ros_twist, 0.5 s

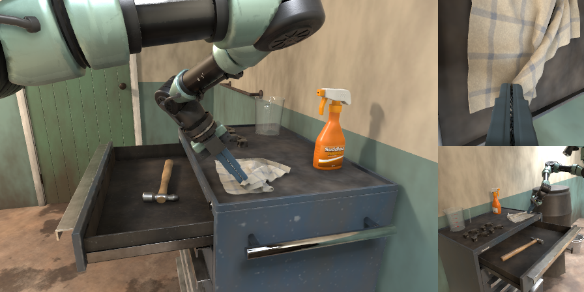R 409 291 140, 61 0 -79, 79 -5 61, 1. Camera 205 -278 405, 24 92 -30, 97 -25 2

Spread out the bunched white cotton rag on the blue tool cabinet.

twist: {linear: {x: 0.025, y: 0.007, z: 0.065}, angular: {x: 0.00, y: 0.09, z: 0.00}}
gripper: {position: 0.000}
